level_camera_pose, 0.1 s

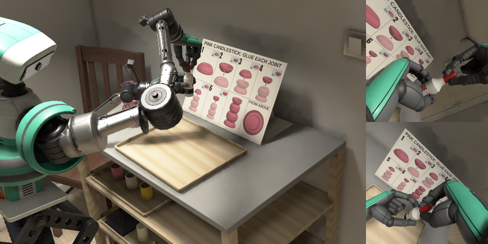R -48 665 1531, 0 100 1, 68 -1 73, 5, tips 14 36 125, 24 55 126, 6 57 125, -10 43 56, -22 42 51. L -49 724 1532, 78 -14 -60, -61 -4 -79, 24, tips 14 -24 124, 22 -64 125, 6 -63 124, -10 -43 56, -22 -42 51. Base. Camera 1821, -5 50 87, 100 9 0
R488666633500600501568499573005t500500500i500500500m500500500r500500500l500500500 L488681633578486440439496421024t500500500i500500500m500500500r500500500l500500500 B500500500

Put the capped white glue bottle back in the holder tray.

R488667633500600500568499573000t504524491i497486494m500490495 L488682633578486440439496421010t505463485i499519493m499518491
